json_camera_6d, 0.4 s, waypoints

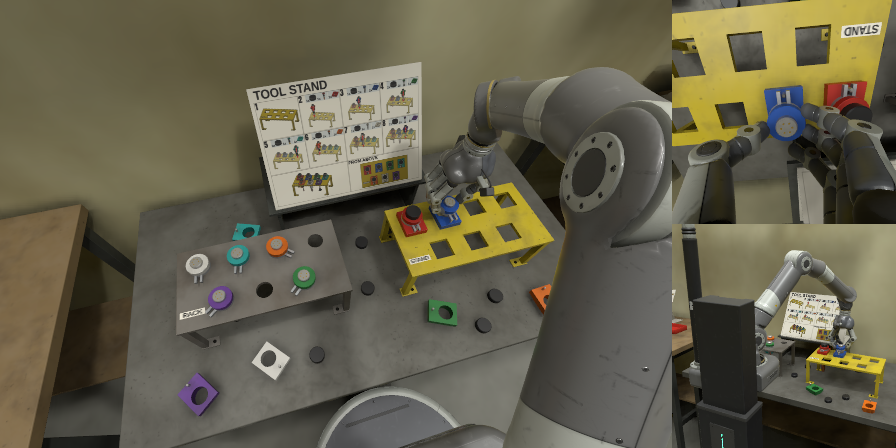R 291 -66 802, -2 54 84, -99 9 -8, 42, tips 0 -31 175, 30 30 178, 0 34 178, -30 17 175. Base. Camera 839, 0 -54 -84
{"arm": {"position": [0.291, -0.066, 0.802], "rotation": [0.121, 0.836, -0.535, -0.993, 0.092, -0.080], "gripper": 0.042, "thumb": [0.000, -0.031, 0.175], "index": [0.030, 0.030, 0.178], "middle": [0.000, 0.034, 0.178], "ring": [-0.030, 0.017, 0.175]}, "base": [0.000, 0.000, 0.000]}

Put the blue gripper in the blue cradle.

{"arm": {"position": [0.291, -0.062, 0.809], "rotation": [0.121, 0.836, -0.535, -0.993, 0.092, -0.080], "gripper": 0.027, "thumb": [0.000, -0.011, 0.168], "index": [0.030, 0.017, 0.174], "middle": [0.000, 0.015, 0.173], "ring": [-0.030, 0.017, 0.175]}, "base": [0.000, 0.000, 0.000]}
